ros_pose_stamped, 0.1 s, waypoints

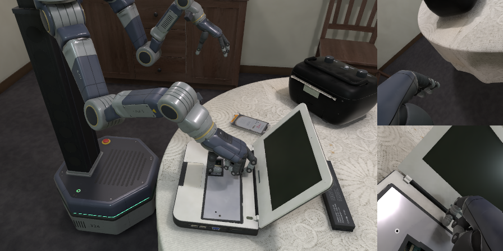R 591 -499 26, 9 -10 -99, 100 -1 9, 28, tips 16 18 108, 17 78 109, 6 45 63, -10 43 56, -22 41 51. L 499 137 80, 0 0 -100, -100 0 0, 96, tips 15 12 123, 21 -106 124, 4 -106 125, -13 -107 122, -28 -104 102. Camera 553 -1020 555, -10 80 -59, 99 13 0
right_pose: {position: {x: 0.5911, y: -0.4987, z: 0.0263}, orientation: {x: 0.709, y: 0.702, z: -0.006, w: 0.067}}
right_gripper: {position: 0.0284}
right_thumb: {thumb_x: 0.0158, thumb_y: 0.0177, thumb_z: 0.1078}
right_index: {index_x: 0.0166, index_y: 0.0775, index_z: 0.1094}
right_middle: {middle_x: 0.0063, middle_y: 0.0446, middle_z: 0.0625}
right_ring: {ring_x: -0.0100, ring_y: 0.0432, ring_z: 0.0561}
right_little: {little_x: -0.0216, little_y: 0.0413, little_z: 0.0510}
left_pose: {position: {x: 0.4990, y: 0.1366, z: 0.0796}, orientation: {x: 0.707, y: -0.707, z: -0.002, w: 0.000}}
left_gripper: {position: 0.0960}
left_thumb: {thumb_x: 0.0150, thumb_y: 0.0120, thumb_z: 0.1231}
left_index: {index_x: 0.0211, index_y: -0.1057, index_z: 0.1242}
left_middle: {middle_x: 0.0040, middle_y: -0.1062, middle_z: 0.1253}
left_ring: {ring_x: -0.0126, ring_y: -0.1069, ring_z: 0.1215}
left_little: {little_x: -0.0282, little_y: -0.1044, little_z: 0.1022}

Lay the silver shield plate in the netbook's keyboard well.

right_pose: {position: {x: 0.5915, y: -0.4984, z: 0.0251}, orientation: {x: 0.709, y: 0.702, z: -0.011, w: 0.064}}
right_gripper: {position: 0.0067}
right_thumb: {thumb_x: 0.0160, thumb_y: 0.0319, thumb_z: 0.1033}
right_index: {index_x: 0.0184, index_y: 0.0619, index_z: 0.1028}
right_middle: {middle_x: 0.0063, middle_y: 0.0446, middle_z: 0.0624}
right_ring: {ring_x: -0.0101, ring_y: 0.0434, ring_z: 0.0556}
right_little: {little_x: -0.0211, little_y: 0.0405, little_z: 0.0512}
left_pose: {position: {x: 0.4990, y: 0.1371, z: 0.0799}, orientation: {x: 0.707, y: -0.707, z: -0.001, w: 0.000}}
